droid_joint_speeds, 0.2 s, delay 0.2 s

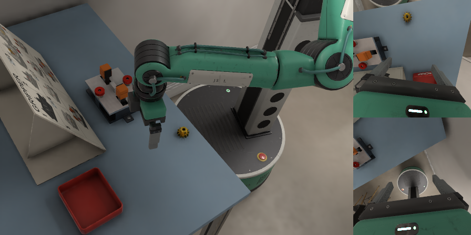R joints 19 7 -33 104 18 -115 38, 495 -78 217, 0 0 -100, 0 -100 0, 110. L joints 20 36 -22 85 40 -92 14, 564 405 141, 0 0 -100, 0 100 0, 110. Torso joints 945. Base. Camera 748 923 889, -28 -55 -79, -95 30 12

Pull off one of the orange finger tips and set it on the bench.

[0.00, 0.00, 0.00, -0.01, 0.00, 0.00, 0.00, 0.00, 0.01, 0.00, 0.00, -0.01, 0.00, 0.00, 0.00, 0.00, 0.000, -0.001, 0.012, -0.04]
